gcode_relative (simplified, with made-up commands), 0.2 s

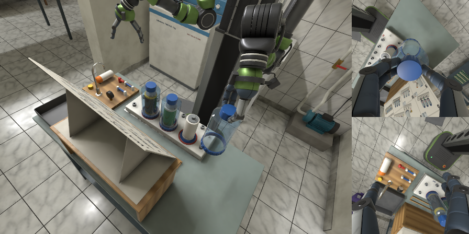R 319 -419 305, 0 0 -100, -61 79 0, 126, tips 0 -75 145, 12 74 146, -12 74 146. L 507 228 388, 1 0 -100, 83 56 0, 39, tips 0 28 145, 12 -28 146, -12 -29 146. Base. Camera 907 275 750, -57 -32 -76, -60 79 12

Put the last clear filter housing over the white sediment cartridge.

T1 G91 G1 X0.0 Y-0.3 Z-0.1
T2 G91 G1 X-17.7 Y-34.4 Z1.8 A0.3 B-0.1 C-3.9 S24.7
